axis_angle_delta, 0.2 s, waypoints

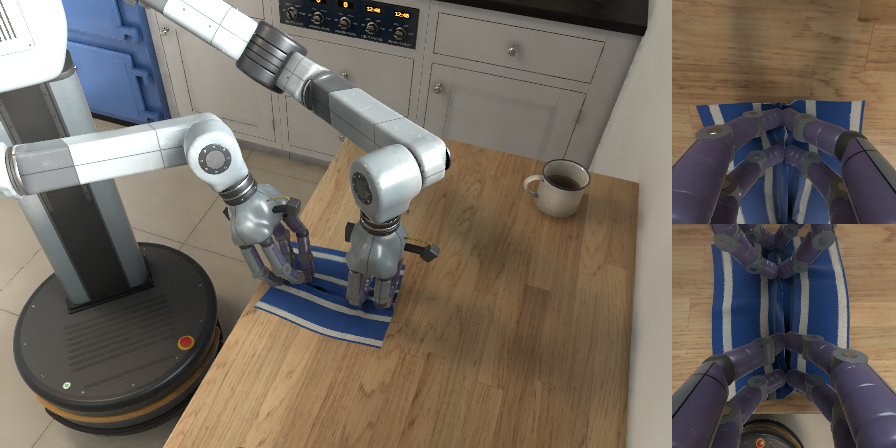R 592 379 939, 33 33 -88, 72 -70 0, 0, tips 22 -5 177, 22 8 178, -22 11 176, -22 -7 176. L 687 485 929, 0 0 -100, 72 -70 0, 0, tips 23 4 176, 22 -8 176, -22 -8 176, -22 8 176. Camera 1226 172 1757, -63 28 -73, 41 91 0

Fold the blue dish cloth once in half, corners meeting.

right position: 0.2 -0.2 1.2; rotation: -0.06 0.85 -0.52 0.2; thumb: 0.0 2.8 -1.6; index: 0.0 -4.1 -2.6; middle: 0.0 -3.8 -2.2; ring: 0.0 3.6 -2.3
left position: 0.2 -0.1 1.3; rotation: 0.24 0.96 0.16 0.2; gripper: 0.0; thumb: 0.0 -2.4 -1.4; index: 0.0 3.6 -2.2; middle: 0.0 3.7 -2.3; ring: 0.0 -3.7 -2.3
